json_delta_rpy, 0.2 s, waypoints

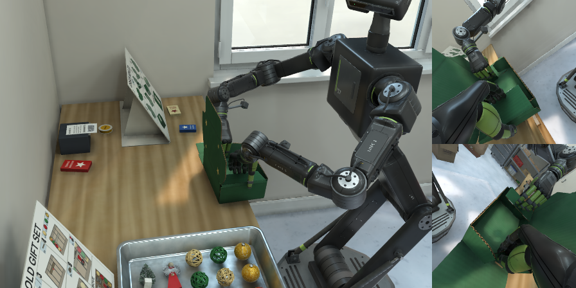R 478 -138 845, 13 0 -99, -6 100 -1, 0, tips 15 38 124, 22 51 125, 4 50 125, -12 48 121, -27 50 108. L 439 72 885, 0 -4 -100, -4 100 -4, 63, tips 15 -9 125, 21 -86 126, 4 -88 125, -13 -86 122, -28 -88 109. Base. Camera 806 1357 1791, -17 -85 -51, -98 19 2

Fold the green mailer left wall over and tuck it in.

{"right": {"position": {"x": -0.1, "y": -1.2, "z": -6.1}, "rotation": {"roll": 0.0, "pitch": 0.9, "yaw": 0.2}, "thumb": {"thumb_x": -4.5, "thumb_y": 29.4, "thumb_z": -15.2}, "index": {"index_x": -3.1, "index_y": -21.6, "index_z": -11.9}, "middle": {"middle_x": 0.2, "middle_y": -4.6, "middle_z": -1.7}, "ring": {"ring_x": 0.8, "ring_y": -2.3, "ring_z": -1.0}, "little": {"little_x": -0.1, "little_y": 0.0, "little_z": 0.0}}, "left": {"position": {"x": 1.0, "y": -0.1, "z": -10.9}, "rotation": {"roll": -11.4, "pitch": -0.5, "yaw": 0.3}, "thumb": {"thumb_x": 0.0, "thumb_y": -0.6, "thumb_z": 0.0}, "index": {"index_x": -0.1, "index_y": 0.4, "index_z": 0.0}, "middle": {"middle_x": -0.9, "middle_y": 0.9, "middle_z": 0.9}, "ring": {"ring_x": 0.3, "ring_y": 0.5, "ring_z": 0.0}, "little": {"little_x": 0.1, "little_y": 0.0, "little_z": 0.0}}, "base": {"forward": -0.3, "left": 0.0, "turn_left": 0.0}}
